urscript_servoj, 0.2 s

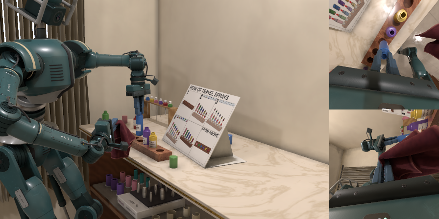R joints 51 54 -90 97 12 59 -46, 379 -79 172, -4 96 26, 0 26 -97, 5. L joints 85 50 -86 122 85 -88 -130, 388 166 166, 5 -4 -100, -37 -93 2, 15. Torso joints 409. Base. Camera 948 -1338 497, -28 94 -20, 96 28 0
servoj([0.8960, 0.9501, -1.5626, 1.7003, 0.2065, 1.0257, -0.8030]) # right
rq_move(244) # right
servoj([1.4808, 0.8738, -1.5049, 2.1274, 1.4837, -1.5393, -2.2643]) # left
rq_move(220) # left
set_torso([0.409])
set_base([0.000, 0.000, 0.0000])

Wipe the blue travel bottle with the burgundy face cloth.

servoj([0.8945, 0.9499, -1.5613, 1.6988, 0.2070, 1.0285, -0.8056]) # right
rq_move(255) # right
servoj([1.4655, 0.8755, -1.5133, 2.1288, 1.4598, -1.5269, -2.2367]) # left
rq_move(255) # left
